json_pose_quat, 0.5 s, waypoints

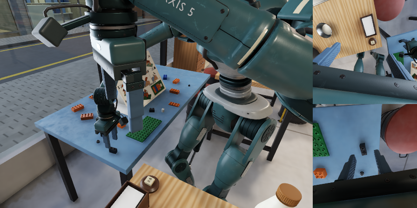R 472 -146 67, 0 0 -100, 76 64 0, 44. L 512 169 410, 0 0 -100, 0 -100 0, 110. Base. Camera 598 439 575, -44 -75 -50, -87 50 0
{"right": {"position": [0.472, -0.146, 0.067], "rotation": [0.001, -0.422, -0.907, -0.001], "gripper": 0.044}, "left": {"position": [0.512, 0.169, 0.410], "rotation": [0.000, -1.000, 0.000, 0.000], "gripper": 0.110}, "base": [0.000, 0.000, 0.000]}

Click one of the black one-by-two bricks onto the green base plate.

{"right": {"position": [0.471, -0.149, 0.055], "rotation": [-0.002, -0.422, -0.907, 0.002], "gripper": 0.031}, "left": {"position": [0.512, 0.168, 0.410]}}
